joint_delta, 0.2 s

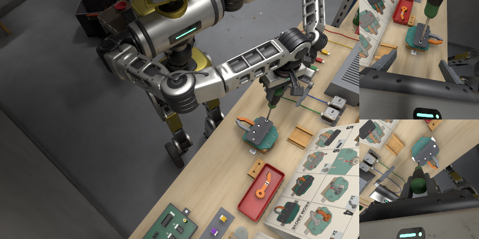R joints 99 -12 -87 69 -82 95 -88, 390 140 229, -1 -1 -100, -17 -99 1, 29. L joints 82 87 -106 122 -57 35 -64, 363 225 119, 26 -72 -65, -94 -34 0, 110. Torso joints 463. Base. Camera 661 -258 881, -49 14 -86, 50 85 -15

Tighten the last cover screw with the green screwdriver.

R503501488500510487803471 L500500501499501501500500 B500500500
